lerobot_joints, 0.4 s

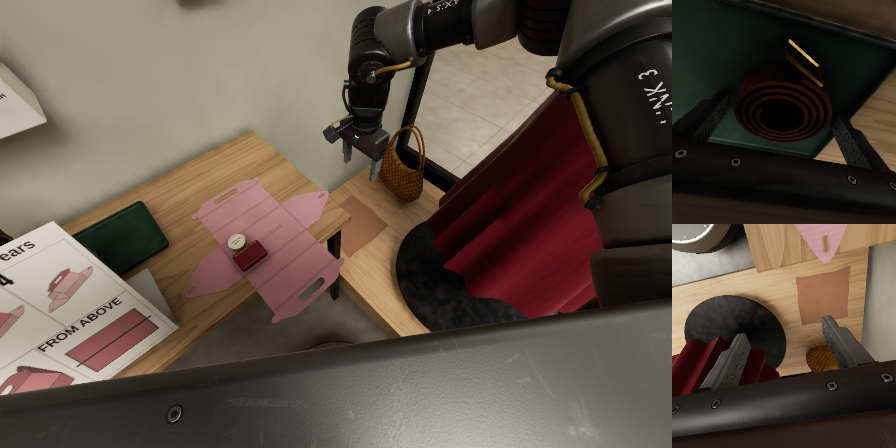R joints 111 9 -127 86 -57 22 40, 579 -132 134, 1 0 -100, 81 59 0, 80. L joints 100 80 -123 101 -56 -17 -36, 432 606 29, 24 17 -96, -58 82 0, 110. Torso joints 715. Base. Camera 119 -9 597, 54 -7 -84, -13 -99 0
{"right_j1.pos": 110.8, "right_j2.pos": 9.3, "right_j3.pos": -127.4, "right_j4.pos": 86.2, "right_j5.pos": -57.5, "right_j6.pos": 22.3, "right_j7.pos": 40.4, "right_grip.pos": 73, "left_j1.pos": 99.6, "left_j2.pos": 80.0, "left_j3.pos": -123.3, "left_j4.pos": 101.5, "left_j5.pos": -56.3, "left_j6.pos": -16.9, "left_j7.pos": -36.3, "left_grip.pos": 100, "t1.pos": 715.3, "forward.pos": 0.0, "left.pos": 0.0, "turn_left.pos": 0.0}

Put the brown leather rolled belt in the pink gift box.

{"right_j1.pos": 110.8, "right_j2.pos": 9.3, "right_j3.pos": -127.4, "right_j4.pos": 86.2, "right_j5.pos": -57.5, "right_j6.pos": 22.3, "right_j7.pos": 40.3, "right_grip.pos": 73, "left_j1.pos": 99.6, "left_j2.pos": 79.9, "left_j3.pos": -123.2, "left_j4.pos": 101.4, "left_j5.pos": -56.4, "left_j6.pos": -16.9, "left_j7.pos": -36.2, "left_grip.pos": 74, "t1.pos": 715.3, "forward.pos": 0.0, "left.pos": 0.0, "turn_left.pos": 0.0}
